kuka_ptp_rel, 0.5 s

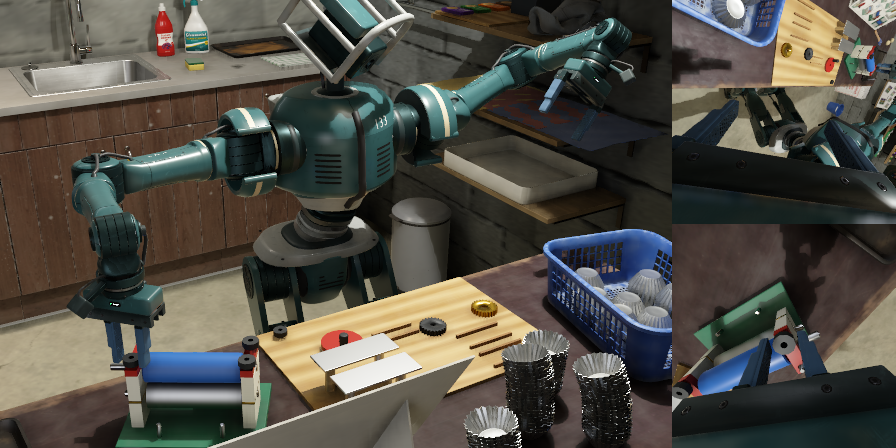R joints 105 75 -100 74 -88 95 40, 444 -550 147, 0 0 -100, -67 -75 0, 34. L joints 54 113 -29 100 148 -104 12, 264 420 346, 10 -61 -79, -2 -79 61, 110. Torso joints 379. Base. Camera 1522 -715 851, -82 39 -42, 43 90 0

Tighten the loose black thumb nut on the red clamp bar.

R: PTP_REL {A1 0.19, A2 0.25, A3 -0.33, A4 0.25, A5 0.25, A6 -0.27, A7 -60.74}
L: PTP_REL {A1 0.20, A2 0.10, A3 -0.41, A4 0.19, A5 -0.03, A6 0.19, A7 -0.17}
SET_torso({t1 1.3})
